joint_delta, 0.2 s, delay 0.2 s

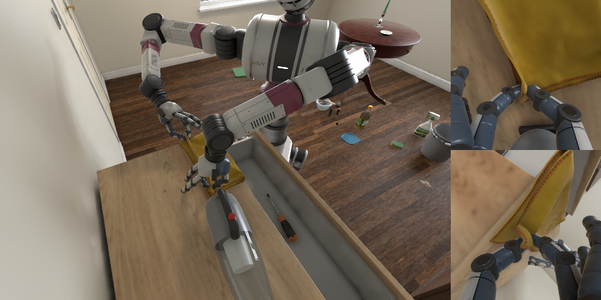R joints 80 102 81 127 -50 -35 -106, 388 -309 213, 38 71 -60, -32 71 63, 0, tips 0 -3 142, 23 81 143, 0 10 150, -23 81 144. L joints 111 -14 52 57 134 62 165, 568 -129 208, 2 -10 -99, -34 93 -10, 0, tips 0 8 146, 23 -81 143, 0 -6 148, -23 -89 140. Torso joints 242. Camera 962 45 826, -65 -21 -73, -31 95 0

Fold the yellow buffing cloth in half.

R500504506510492500513530t500478503i500521486m500512496r500519487 L477500539477455527511532t500517499i500479486m500482499r500490493
